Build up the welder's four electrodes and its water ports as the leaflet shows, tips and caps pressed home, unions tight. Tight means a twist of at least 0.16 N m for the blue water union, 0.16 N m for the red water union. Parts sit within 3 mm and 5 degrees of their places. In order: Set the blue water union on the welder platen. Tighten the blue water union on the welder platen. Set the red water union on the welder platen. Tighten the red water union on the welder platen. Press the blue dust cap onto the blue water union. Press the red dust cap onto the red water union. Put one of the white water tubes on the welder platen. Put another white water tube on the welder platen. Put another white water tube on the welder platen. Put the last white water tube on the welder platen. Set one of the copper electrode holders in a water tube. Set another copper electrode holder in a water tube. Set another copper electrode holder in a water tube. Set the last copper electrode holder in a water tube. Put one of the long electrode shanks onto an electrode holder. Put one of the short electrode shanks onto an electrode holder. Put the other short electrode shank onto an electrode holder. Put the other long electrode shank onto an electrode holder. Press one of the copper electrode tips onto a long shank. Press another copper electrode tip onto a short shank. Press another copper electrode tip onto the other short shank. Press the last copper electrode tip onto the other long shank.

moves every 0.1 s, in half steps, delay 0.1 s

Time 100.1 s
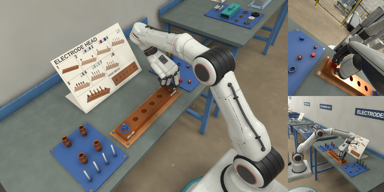C547 R521694445500600500578500437017t510548674i534589678m508585676r486561579l469559572e550611379

R503500499499456502500t511491502i499503500m501510501r500495507l501496506
R499498497500414500500t507496501m500504501r500498508l501498507
R497496493500396500500t503500501m500500501r500500506l501500505
R499498494501394498500r500501505l500501504
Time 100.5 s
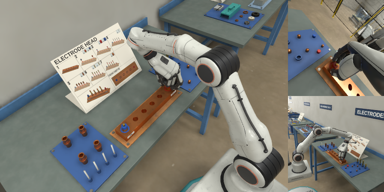C547 R521695446500600500597500474033t521539676i534593678m509595677r486557588l470555580e551607373

R501498494503394499500r500500503l500500503
R500496493502392501500r500500503
R501496494502394501500r500499502l501500502
R501498494503398499500
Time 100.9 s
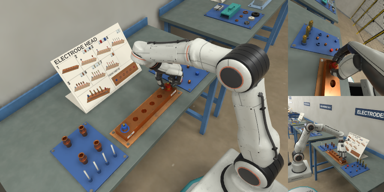C547 R521695445500600499586501552032t521540677i533593678m509593678r486558593l469555584e560595356

R501498494503400499500
R503496495502404501500
R503482495502432501500
R505462496
